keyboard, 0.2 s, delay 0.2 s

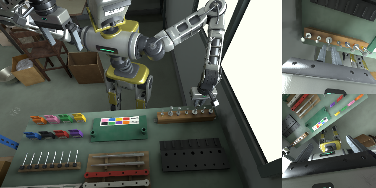R -298 337 485, 0 100 0, -94 0 33, 110. L 257 718 446, -1 100 0, -100 -1 -5, 18. Base. Camera 881, -5 81 59, 100 6 0

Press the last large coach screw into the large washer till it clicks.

L> a1 f4 x18
